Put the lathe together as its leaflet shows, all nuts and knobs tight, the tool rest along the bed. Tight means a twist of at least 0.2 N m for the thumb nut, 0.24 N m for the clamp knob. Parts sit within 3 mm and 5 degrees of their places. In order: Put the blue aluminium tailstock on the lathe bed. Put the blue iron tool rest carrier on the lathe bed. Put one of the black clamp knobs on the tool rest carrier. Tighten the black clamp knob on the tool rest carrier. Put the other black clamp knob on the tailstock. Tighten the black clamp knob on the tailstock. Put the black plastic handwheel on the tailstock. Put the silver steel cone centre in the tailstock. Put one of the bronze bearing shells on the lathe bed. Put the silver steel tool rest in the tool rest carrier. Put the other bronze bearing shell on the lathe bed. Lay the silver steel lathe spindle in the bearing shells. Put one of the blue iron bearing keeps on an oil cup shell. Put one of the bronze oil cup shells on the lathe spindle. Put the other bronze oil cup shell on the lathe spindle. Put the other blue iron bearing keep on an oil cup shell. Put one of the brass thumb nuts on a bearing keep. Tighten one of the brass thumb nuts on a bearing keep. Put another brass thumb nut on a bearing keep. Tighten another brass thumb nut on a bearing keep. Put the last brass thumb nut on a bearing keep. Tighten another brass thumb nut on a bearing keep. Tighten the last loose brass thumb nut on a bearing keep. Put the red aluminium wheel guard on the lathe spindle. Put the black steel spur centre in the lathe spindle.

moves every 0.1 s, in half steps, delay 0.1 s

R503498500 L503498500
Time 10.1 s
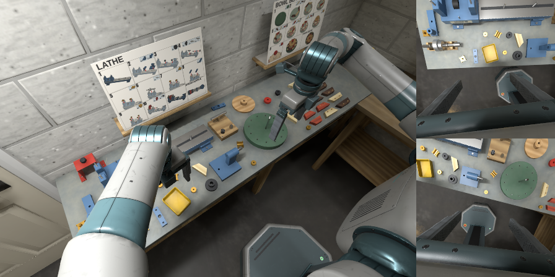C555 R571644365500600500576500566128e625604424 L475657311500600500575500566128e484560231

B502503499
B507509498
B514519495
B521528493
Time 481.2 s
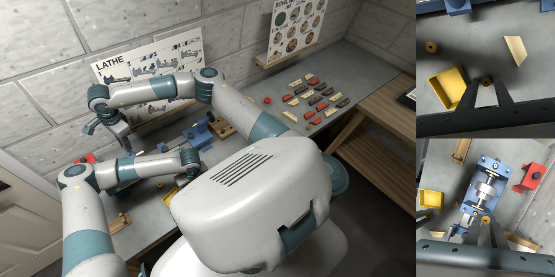C555 R422683368500600499423500564023e505618388 L489727341500600500582500557039e410650313

hold
hold
hold
hold
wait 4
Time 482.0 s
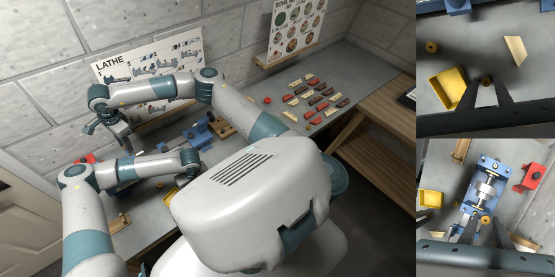C555 R422683368500600499423500564038e505618388 L489727341500600500582500557039e410650313

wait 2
R503498497500494500500
R503498497500472500500
R503498497500446500500
R501498498500428500500
R501498498500422500500
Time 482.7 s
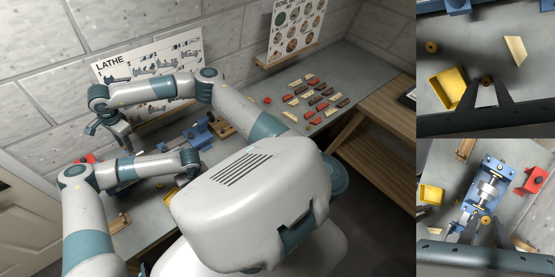C555 R423683368500600499416501554038e505618388 L489727341500600500582500557039e410650313

R501498498500420500500
R500498497500420500500
R500498497500418500500
R500498497500418500500
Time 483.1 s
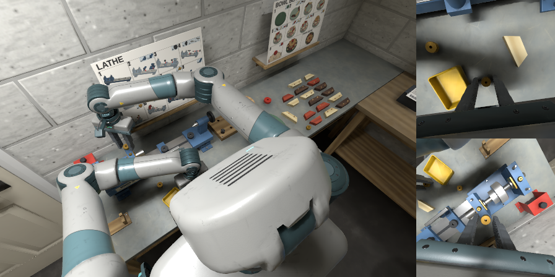C555 R422683368501600499401501512038e505618388 L489727341500600500582500557039e410650313

R503498497502418501500
R503498497502420501500
R503498497500420500500
R501498498500420500500
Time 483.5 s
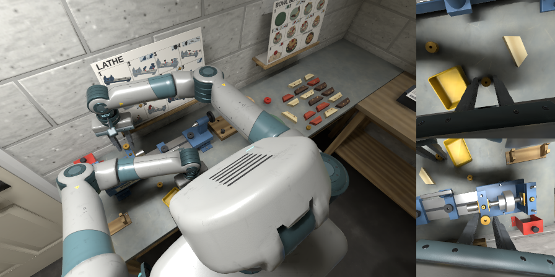C555 R422683367501600500406501466038e505617388 L489727341500600500582500557039e410650313

R501498498500418500500
R503498500500418500500
R503498500500418500500
R503498500500420500500
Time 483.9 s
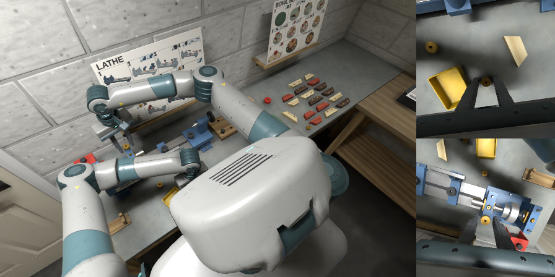C555 R422683367501600500431501427038e505616388 L489727341500600500582500557039e410650313

R500498500500420500500
R501498498500420500500
R500498497500418500500
R500498497500418500500
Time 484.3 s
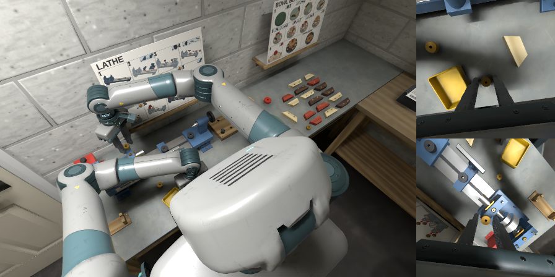C555 R422683368501600500471501404038e505616388 L489727341500600500582500557039e410650313

R501498498500418500500
R501498498500420500500
R503498497500420500500
R503498497500418500500
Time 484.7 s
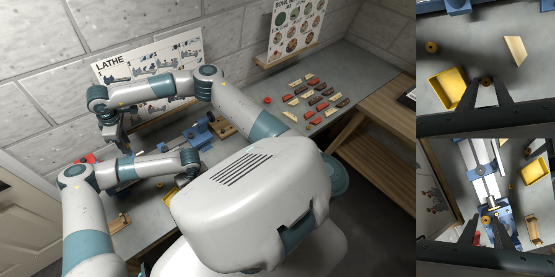C555 R422683368501600501517501402038e505616388 L489727341500600500582500557039e410650313

R503498497500418500500
R501498498500418500500
R501498498500426500500
R501498498500448500500
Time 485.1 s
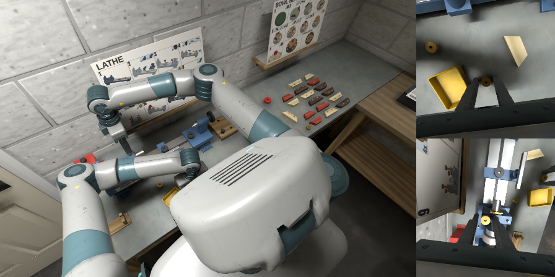C555 R422683367500600501560501420038e505615388 L489727341500600500582500557039e410650313

hold
R501498498
hold
hold
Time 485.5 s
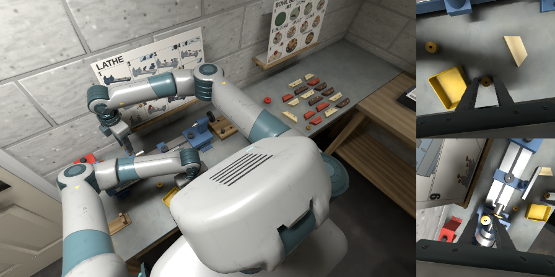C555 R422683367500600501577500436038e505615388 L489727341500600500582500557039e410650313

R501498498
hold
hold
R501498498500500500495
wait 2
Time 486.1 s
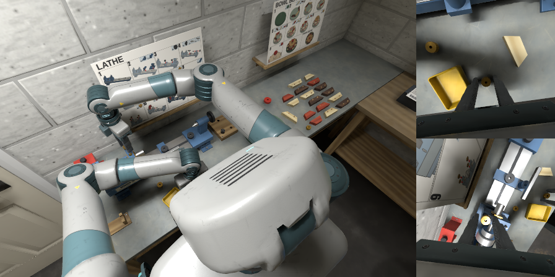C555 R422683368500600501576500436033e505615388 L489727341500600500582500557039e410650313

R501498498500500500495
hold
R503498497500500500495
hold
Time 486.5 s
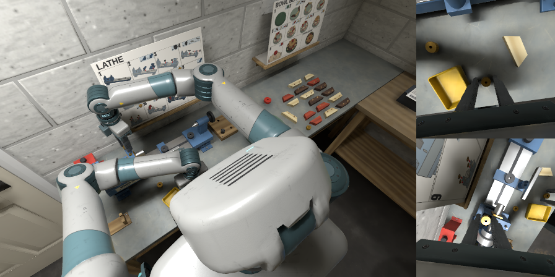C555 R422683368500600501576500436023e505615388 L489727341500600500582500557039e410650313

R501498498502500501495
hold
hold
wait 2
R501498498500500500500
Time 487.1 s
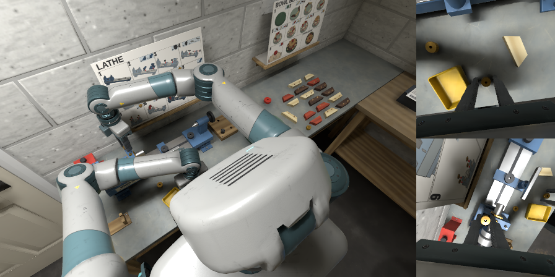C555 R422683368500600501576500436023e505615388 L489727341500600500582500557039e410650313

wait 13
R501498498500506500500
R501498498500536500500
R501498498500568500500
R501498498500592500500
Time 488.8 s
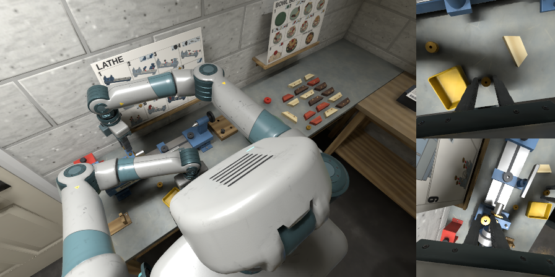C555 R422683368500600501570500428023e505615388 L489727341500600500582500557039e410650313

R501498498500602500500
R500498497500604500500
R500498497500604500500
R500498497500604500500
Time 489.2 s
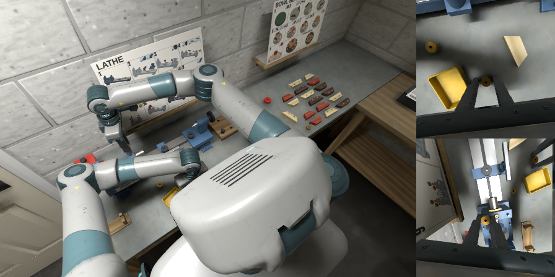C555 R422683368501600500520500402023e505615388 L489727341500600500582500557039e410650313

R501498496502604501500
R501498496502606501500
R503498497502606501500
R503498497502604501500
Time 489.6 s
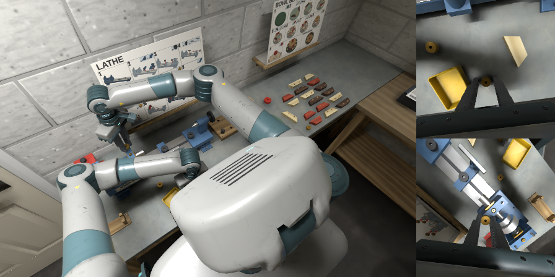C555 R422683367501600500461500408023e505616388 L489727341500600500582500557039e410650313

R503498497500604500500
R500498497500604500500
R500498497500606500500
R500498497500604500500
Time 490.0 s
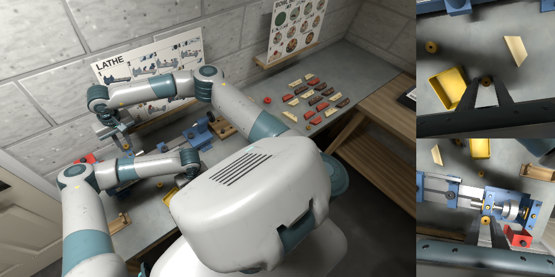C555 R422683367501600500416500445023e505616388 L489727341500600500582500557039e410650313

R500498497500604500500
R501498498500604500500
R501498498500606500500
R501498498500606500500
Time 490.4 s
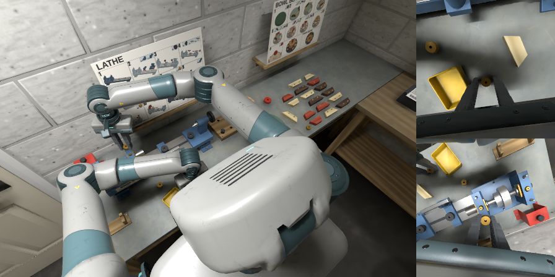C555 R422683367500600500400500502023e505617388 L489727341500600500582500557039e410650313

R501498498500606500500
R501498498500598500500
R501498498502568501500
hold
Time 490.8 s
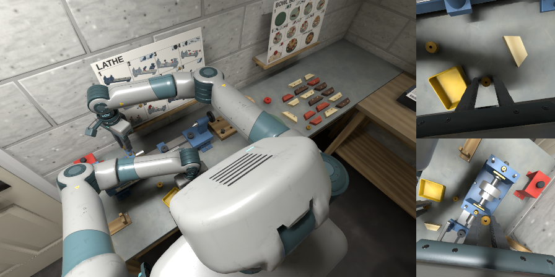C555 R422683367500600499418500557023e505618388 L489727341500600500582500557039e410650313

hold
hold
hold
R501498498500500500515
hold
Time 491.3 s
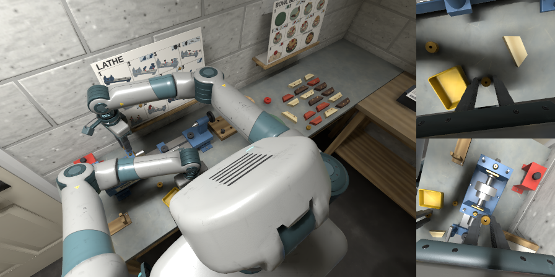C555 R422683367500600500423500564023e505618388 L489727341500600500582500557039e410650313

hold
hold
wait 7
R502498494500486500500
R502498491500464500500
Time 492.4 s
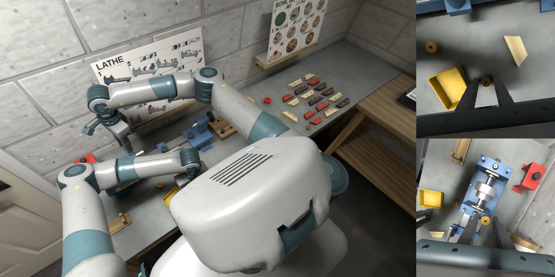C555 R422683367500600500423500564038e505618388 L489727341500600500582500557039e410650313

R502498491500426500500
R502498494500392500500
R503498497500370500500
R503498497500360500500
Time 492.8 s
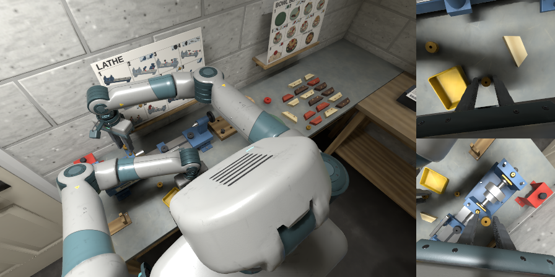C555 R422683367500600500403500526038e505618388 L489727341500600500582500557039e410650313

R501496498500356503500
R501496498500354503500
R503496500502354501500
R501498498500356500500
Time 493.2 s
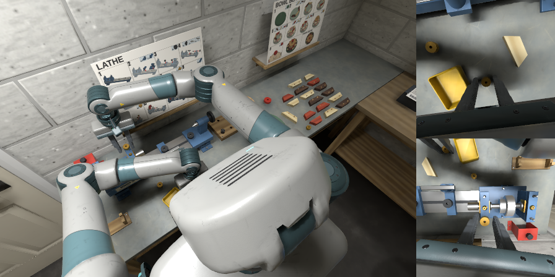C555 R422683367500600500415500447038e505617388 L489727341500600500582500557039e410650313

R501498498500356500500
R501498498500356500500
R501498498500354500500
R501500498500354500500
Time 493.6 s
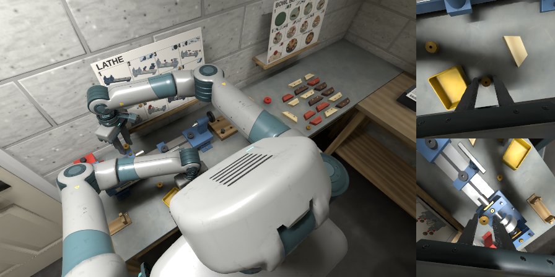C555 R422683367500600500481500402038e505616388 L489727341500600500582500557039e410650313

R501500498500356500500
R501498498500356500500
R500498497499356502500
R501498496499354502500
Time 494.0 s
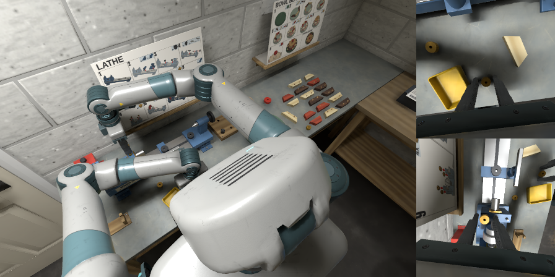C555 R422683367500600500559500419038e505615388 L489727341500600500582500557039e410650313

R503498497500354500500
R503498497502354501500
R501498498502356501500
R501498498500356500500
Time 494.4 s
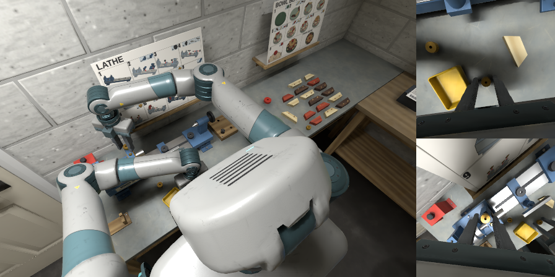C555 R422683366500600500599500489038e505615388 L489727341500600500582500557039e410650313

R501498498500356500500
R501498498500356500500
R501498498500354500500
R503498500502360501500
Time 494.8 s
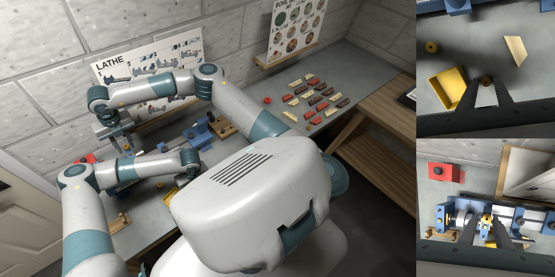C555 R422683366500600500576501565038e505615388 L489727341500600500582500557039e410650313

R502498501502384501500
R502500504502418501500
R500500503500454500500
hold
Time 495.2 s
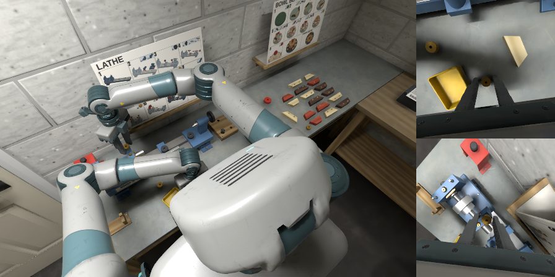C555 R422683367499600500523500597038e505614388 L489727341500600500582500557039e410650313

hold
R501498498500498500462
hold
hold
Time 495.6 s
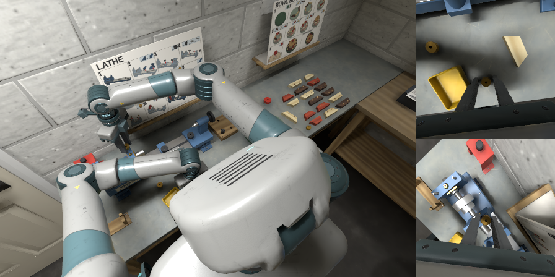C555 R422684368500600500517500598024e505614388 L489727341500600500582500557039e410650313

hold
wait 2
R503498497500530500500
R503498497500562500500
R503498497500586500500
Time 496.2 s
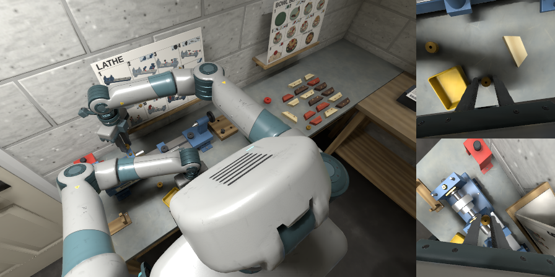C555 R422684367500600500524500597024e505614388 L489727341500600500582500557039e410650313

R503498497500594500500
R503498497500596500500
R503498497500596500500
R501498496500596500500
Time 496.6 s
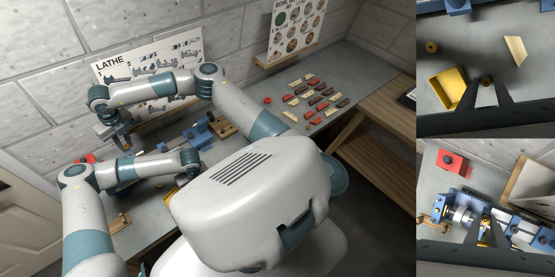C555 R422684367499600500570500571024e505615388 L489727341500600500582500557039e410650313

R501498496500596500500
R501498496498598499500
R501496496498598499500
R503496497498598499500
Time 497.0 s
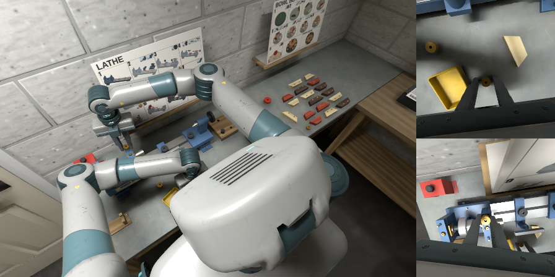C555 R422684367500600500597500524024e505615388 L489727341500600500582500557039e410650313

R503496497500596500500
R503496497500596500500
R503496497500596500500
R503496497500596500500
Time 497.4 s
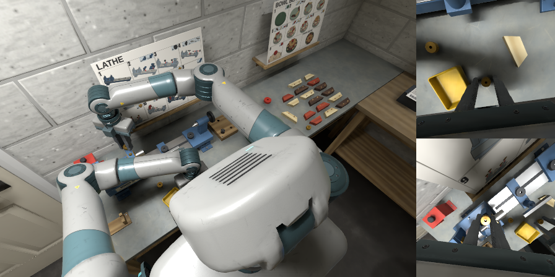C555 R422684367500600500595500469024e505615388 L489727341500600500582500557039e410650313

R503496497500596500500
R503496497500598500500
R503496497500598500500
R503496497500598500500
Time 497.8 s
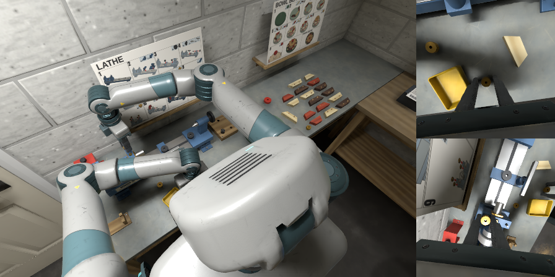C555 R422684367500600500565500424024e505615388 L489727341500600500582500557039e410650313

R503496497500596500500
R503496497500596500500
R501496498500596500500
R501496498500596500500
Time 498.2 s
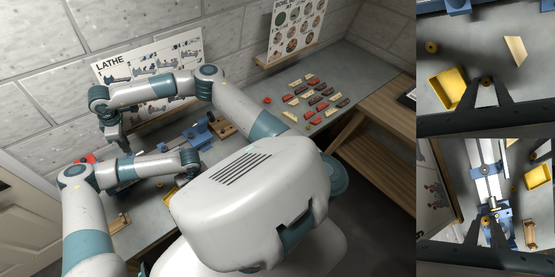C555 R422684367500600500515500401024e505616388 L489727341501600500582500557039e410650313

R501496498500592500500
R501496498500566500500
R501496498500538500500
hold
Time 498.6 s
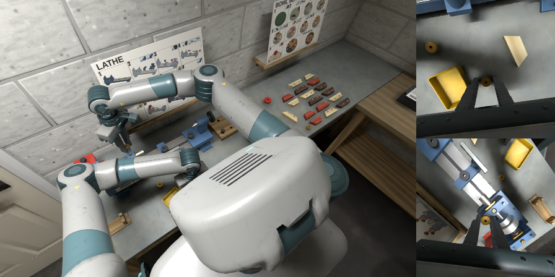C555 R422684368500600500469500405024e505616388 L489727341500600500582500557039e410650313

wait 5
R501494498
hold
hold
R501494498500500500514
R501494498500500500512
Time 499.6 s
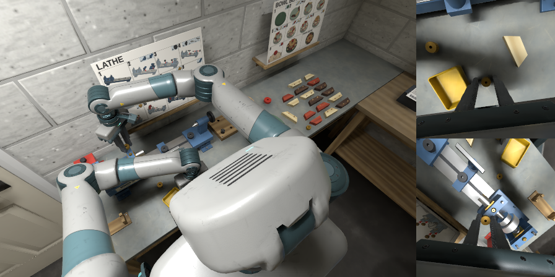C555 R422684368500600500466500406024e505616388 L489727341500600500582500557039e410650313

hold
hold
R501500498500476500500
R501500498500434500500
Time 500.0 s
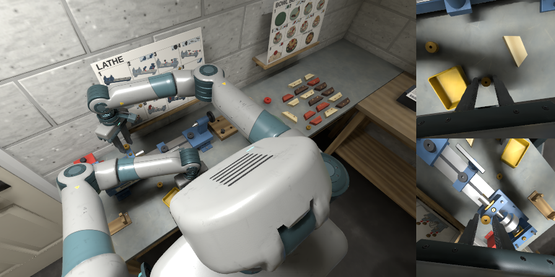C555 R422683368500600500466500406036e505616388 L489727341500600500582500557039e410650313

R501500498500394500500
R503498497500370500500
R503498497500364500500
R500498497500362500500
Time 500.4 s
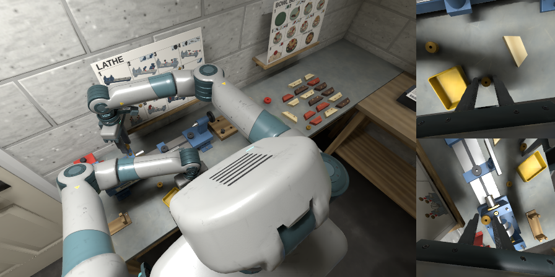C555 R422683368500600500513500401036e505616388 L489727341500600500582500557039e410650313

R500498497500360500500
R500498497500360500500
R503498497500360500500
R501498498500360500500
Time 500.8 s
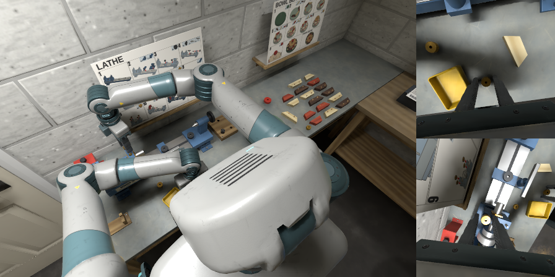C555 R422683367500600500580500439036e505615388 L489727341500600500582500557039e410650313

R501498498500360500500
R501498498500362500500
R503498497500362500500
R503498497500362500500
